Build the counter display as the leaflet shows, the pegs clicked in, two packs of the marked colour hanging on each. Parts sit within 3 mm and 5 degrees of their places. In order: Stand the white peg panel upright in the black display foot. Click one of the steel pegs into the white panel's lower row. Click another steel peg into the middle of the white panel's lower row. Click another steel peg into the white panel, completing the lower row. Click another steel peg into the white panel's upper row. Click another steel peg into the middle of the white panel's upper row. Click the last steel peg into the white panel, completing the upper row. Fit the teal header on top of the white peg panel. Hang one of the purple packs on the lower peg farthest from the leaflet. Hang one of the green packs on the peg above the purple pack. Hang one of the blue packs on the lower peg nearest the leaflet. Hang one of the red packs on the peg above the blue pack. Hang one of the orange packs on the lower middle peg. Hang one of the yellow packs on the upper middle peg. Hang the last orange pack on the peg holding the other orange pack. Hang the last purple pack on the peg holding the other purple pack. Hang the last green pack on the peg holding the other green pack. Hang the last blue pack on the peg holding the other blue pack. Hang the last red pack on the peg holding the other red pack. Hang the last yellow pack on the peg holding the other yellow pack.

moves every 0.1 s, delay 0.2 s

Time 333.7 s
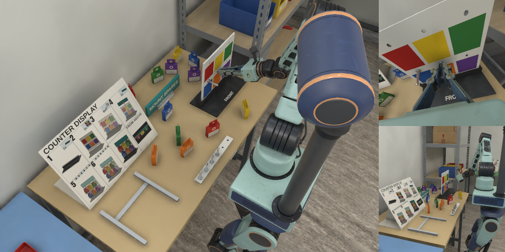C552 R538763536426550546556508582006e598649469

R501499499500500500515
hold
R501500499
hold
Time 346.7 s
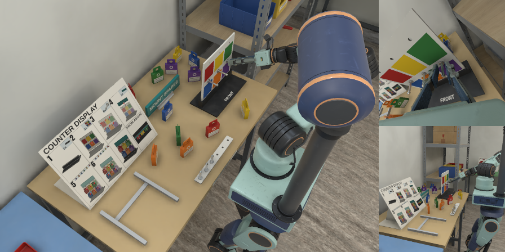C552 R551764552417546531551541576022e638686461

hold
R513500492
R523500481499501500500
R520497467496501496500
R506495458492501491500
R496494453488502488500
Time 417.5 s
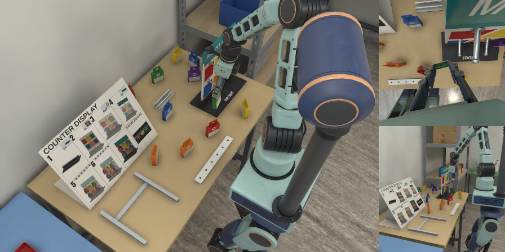C552 R533753504487599506541500591039e572624442

R532482537502506503500
R532484538502505503500
R533485540502504503500
R532486539502504503500
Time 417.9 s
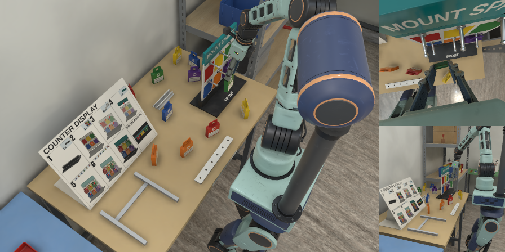C552 R547744520484598510550500586039e578626444

R531486539503504503500
R528487537503503502500
R519491531502503502500
R508495524
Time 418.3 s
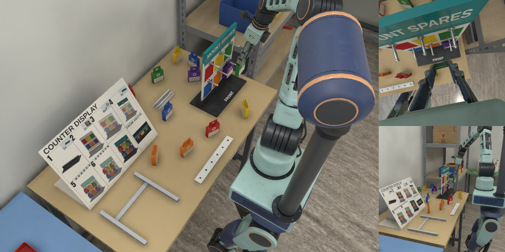C552 R560738537480597513555500584039e585630450

R501498513
hold
hold
hold
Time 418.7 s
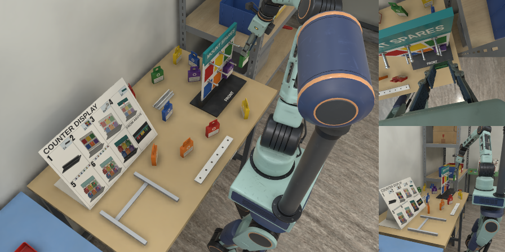C552 R562736544479597515556500583039e586633454

hold
hold
hold
R492499506
R485498511
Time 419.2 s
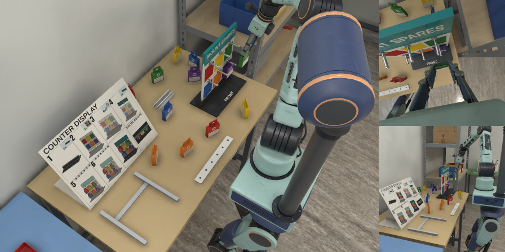C552 R562736543479597515556499583039e586632454

R483499512500500500500
R485500511
R487500509501500501500
R488500508
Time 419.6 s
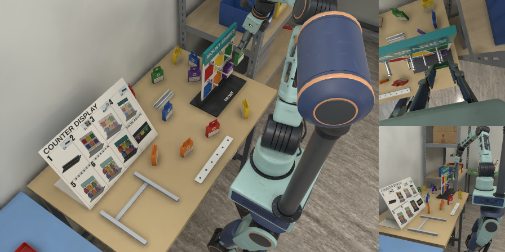C552 R556736548479597515556499583039e584635458

R488499508
R489499507
R490501506
R492502506
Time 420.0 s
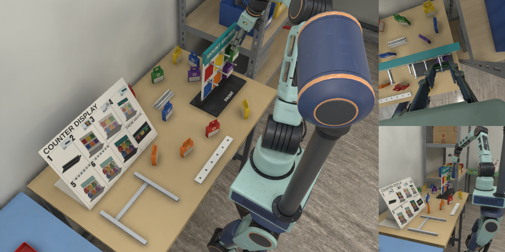C552 R551736551479596515556499583039e582636461

R496502504
hold
hold
R500500500500500500514
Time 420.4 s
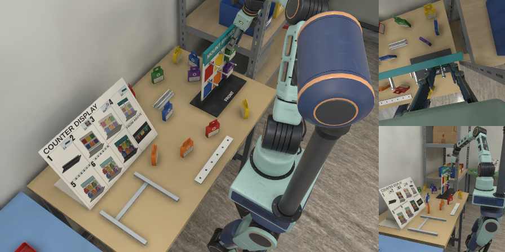C552 R548736553479596515556499583039e581638463

R500500500500500500513
hold
hold
hold
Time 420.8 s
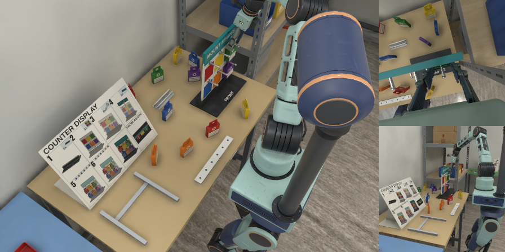C552 R549736553479596515556499583052e581638463

hold
R511496492
R522490484
R521478481e510485477
R510468483500500500504
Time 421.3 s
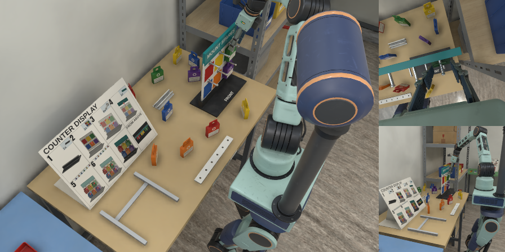C552 R552735551479596515556499583052e581637461

R495460490500499500500
R483454495
R476454496500499501500
R471458495500498501500
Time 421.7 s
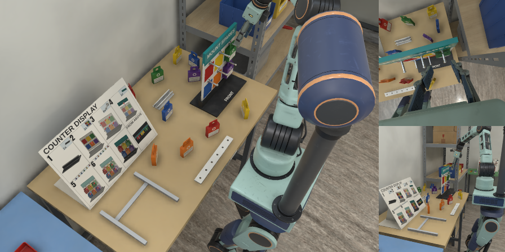C552 R553718545478596516556499583056e582629450

R463466490500498501500
R457478485
R454491479500499501500
R453502476
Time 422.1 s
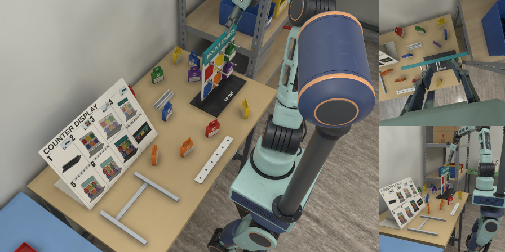C552 R537703540477596516554499584056e576626445

R454512475500499500500
R456519475500498500500
R460524475
R462528475499499500500
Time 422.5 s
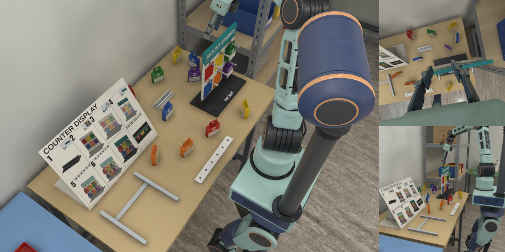C552 R518707530477596516553499585056e570623440

R465532476499499500500e493502504
R467535477e493503507
R471537478500499500500
R472539477
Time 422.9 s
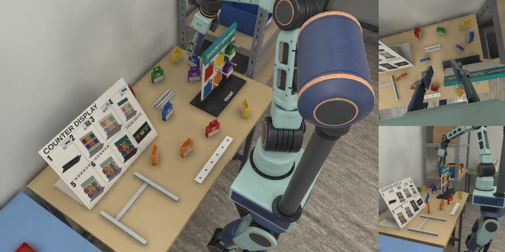C552 R502721519477596515552499586056e566624441

R474543478
R477544480499499500500
R479544481
R479544481
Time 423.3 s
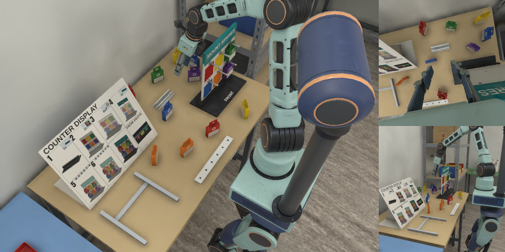C552 R491739510477596514550499586056e560627447

R479542480500500499500
R481539482
R484533485
R489524489500499500500
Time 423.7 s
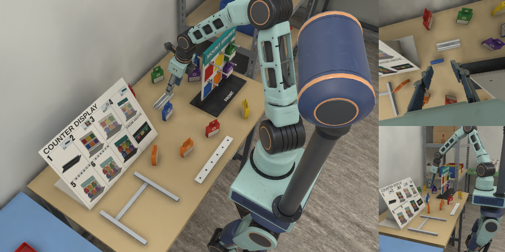C552 R482758502478597514550499587056e550632453

R494512494
hold
hold
hold
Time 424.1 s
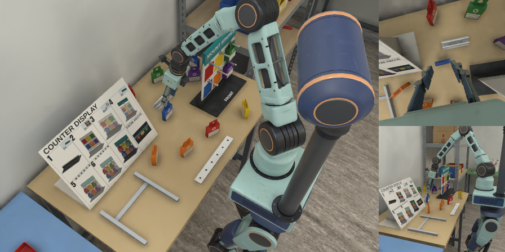C552 R479764499478597513549499587056e545635455

R499509501
R498519501500501500500
R498522501
R498520500
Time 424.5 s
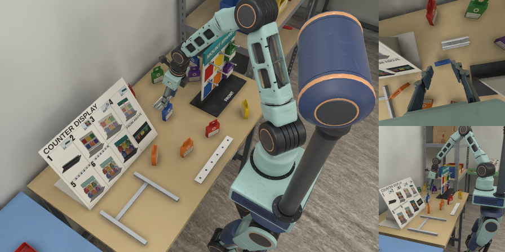C552 R478768499478597513550499587056e543637457

R499516501
R498514500
R499508500
hold
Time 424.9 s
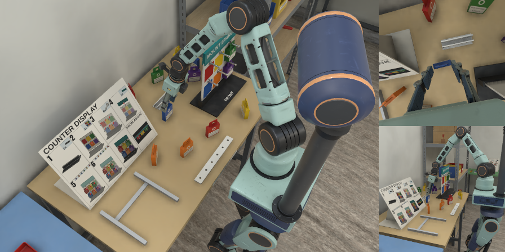C552 R477776499478597513550499587056e539641460

hold
R500500500500500500478
hold
hold
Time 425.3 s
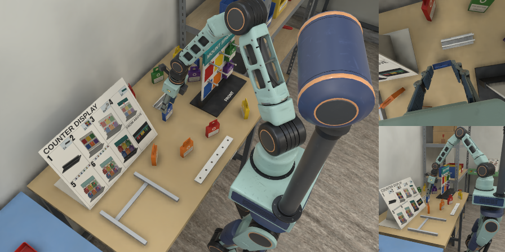C552 R477776499478597514550499587053e539641460

hold
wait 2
R500500500500500500492
hold
hold
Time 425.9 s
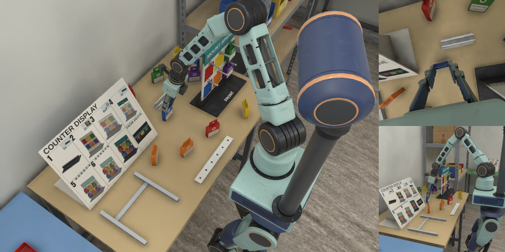C552 R477777499478597514550499587039e539641460

hold
hold
R501488492499500499500
R502478481498501497500e507485484
R508477468497502494500e505482478
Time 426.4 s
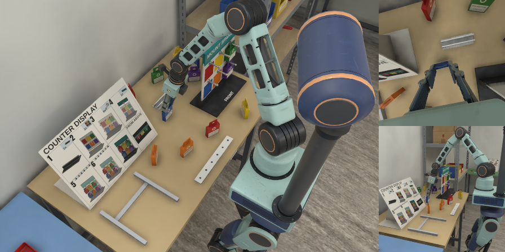C552 R477775498478597513550500587039e539640459

R515483460495502491500
R528484465495502493500
R541483476497502496500
R548483488498501498500
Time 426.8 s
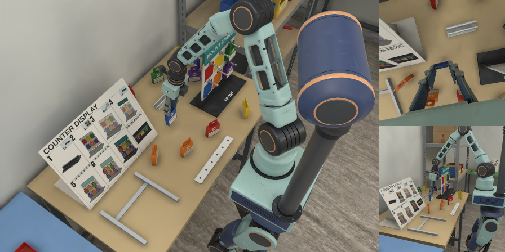C552 R482767485487599509552499585039e541634451

R550484496499501499500
R551487505500501500500
R551491513500501501500
R549497521501501502500
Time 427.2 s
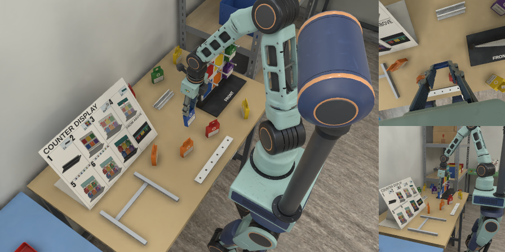C552 R506759481489599509554499584039e557623438

R546501528502501503500
R541504533502501503500
R539506536503501503500
R536507538503501503500
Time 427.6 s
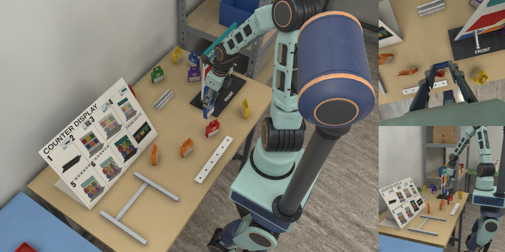C552 R526759492484598510555500583039e567623439

R532507535503501503500
R522506531503501502500
R511505523502501501500
R503503512
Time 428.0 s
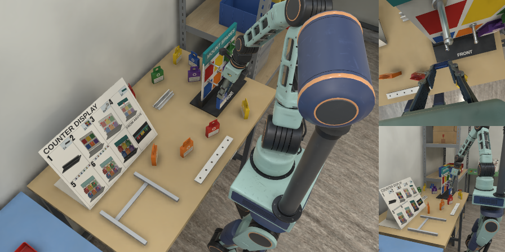C552 R539762508480597514556500583039e577627447

R500501504501500500500
hold
hold
R500500500
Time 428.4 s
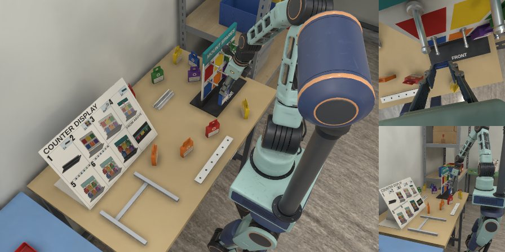C552 R540763511479597515556499583039e577628450

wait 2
R492499505
R484499511
R483499512
R485499510501500501500
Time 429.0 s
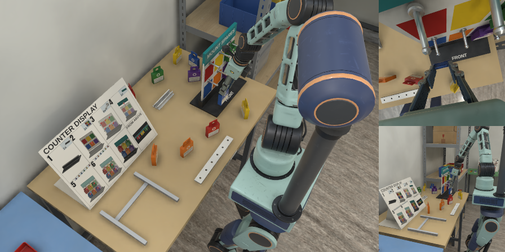C552 R537763512479597515556499583039e576629451

R488499508
R488500508
R488500508
R489500508
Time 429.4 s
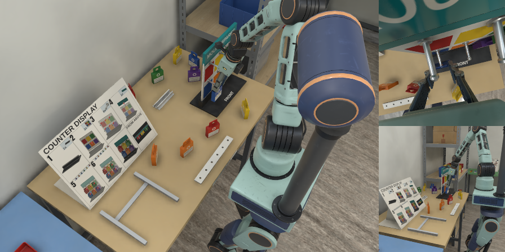C552 R531762517478596516556499583039e573630454

R490501507
R492502506
R495501503
R499500501
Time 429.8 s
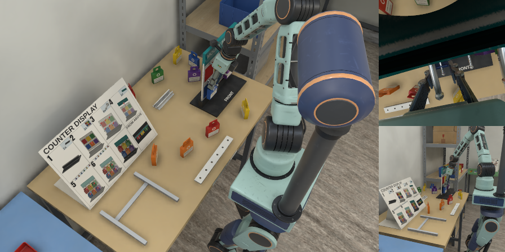C552 R526763520478596515556499583039e570632457

hold
hold
R500500500500500500515
R500500500500500500513
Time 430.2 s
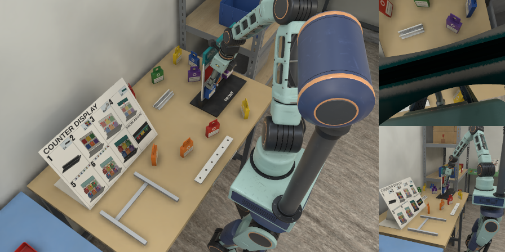C552 R526763520478596516556499583039e570632457

hold
hold
hold
hold
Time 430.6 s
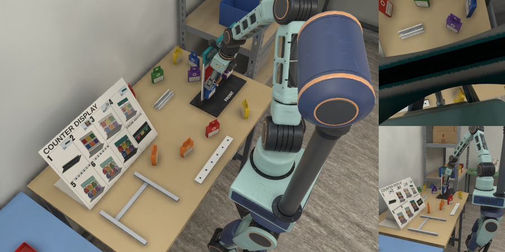C552 R526763520478596516556499583052e570632457

R512496491
R524491483500499500500
R530488477500495499500
R528490476500490498500
R522492478499486498500
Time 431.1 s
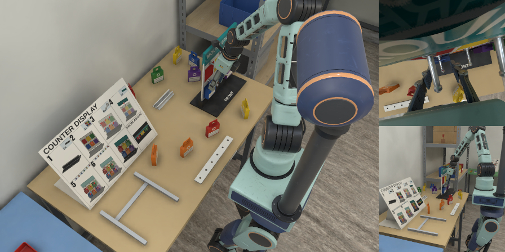C552 R533760516478596516555499583052e575628450

R517493480499483498504
R513494483500481497500
R512495483500481497500
R513494483499481497500
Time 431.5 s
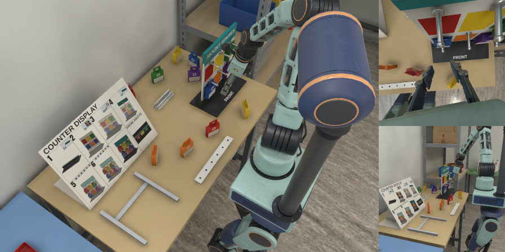C552 R542757506479597511536497593056e580625443

R513494484500481497500
R512495484500481498500
R511496484500482498500
R510496486500482498500
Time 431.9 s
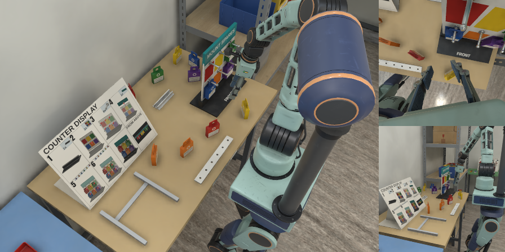C552 R547755499481598505507496600056e582623437

R508497487500481497500
R508497488500481498500
R507498490500482498500e505500496
R505499491500481498500
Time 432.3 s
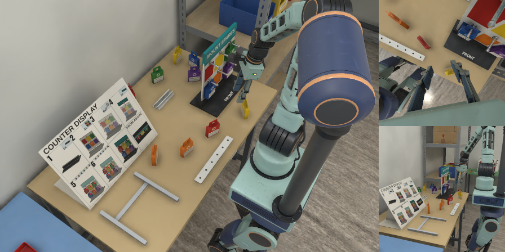C552 R551753493484599501479496598056e583622433

R504500492500481499500
R503500494500482499500
R502501495500482499500
R501502496500481499500
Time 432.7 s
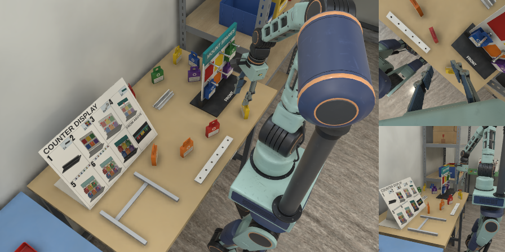C552 R554753489486599496452496588056e585622433

R501502496501481499500
R501501496501481499500
R500502496500482500500
R500502497500481500500
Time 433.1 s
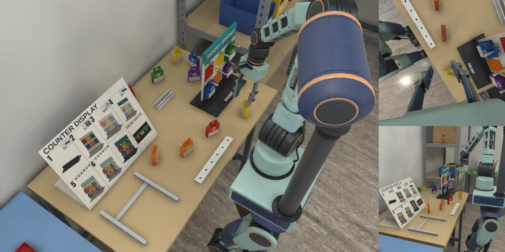C552 R554753487489599494429497571056e586623434

R500502497501481499500
R498502496501481499500
R495503495500482499500
R493504496500482499500
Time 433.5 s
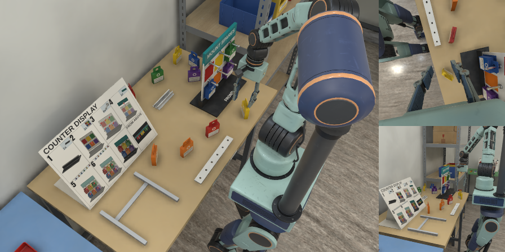C552 R554754486492599491412497547056e587624436

R491505496500481500500
R488505495500481500500
R485506495500481499500
R482506495500481499500
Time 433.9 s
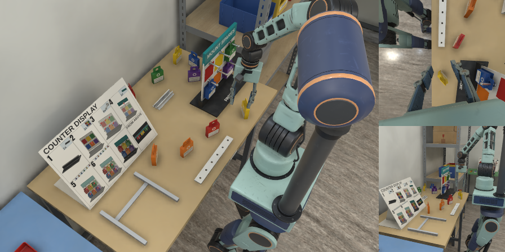C552 R552756484496599490403498525056e588625438

R480507495499482499500
R478508495499482500500
R476508495500482500500
R474508495500481499500
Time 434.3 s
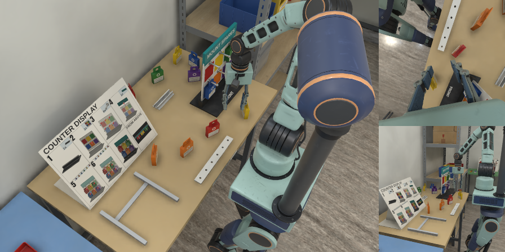C552 R544758482500599488400500496056e587627445

R474508494500481499500
R475509494499482500500e491512522
R477508495499483500500e491512520
R481506496500486500500e491510516
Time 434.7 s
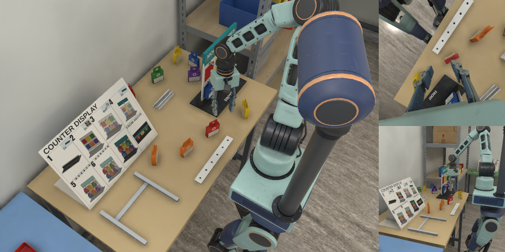C552 R532762479506599488406501465056e581632456

R485504497500490500500e492507510
R493502499500495500500
R498501500
hold
